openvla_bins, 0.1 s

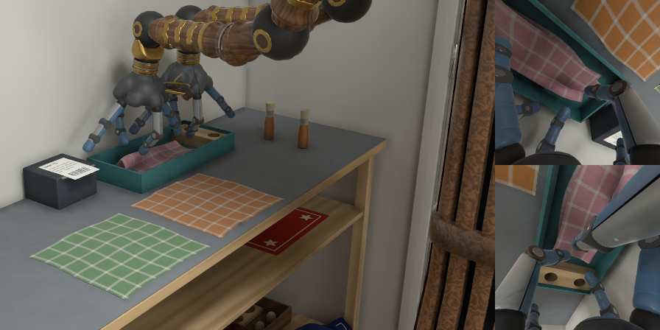R -166 -102 1940, -10 88 47, -52 -45 72, 48, tips 0 -33 179, 143 0 161, 0 35 178, -142 0 161. L -272 -52 1787, -19 91 36, 74 37 -56, 47, tips 0 32 178, 142 0 161, 0 -35 178, -141 0 162. Base. Camera 700, 3 -93 -37

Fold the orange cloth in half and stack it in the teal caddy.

131 120 123 128 128 128 72 128 128 128 128 128 128 128 128 128 128 128 128 131 122 124 128 128 128 71 128 128 128 128 128 128 128 128 128 128 128 128 128 128 128
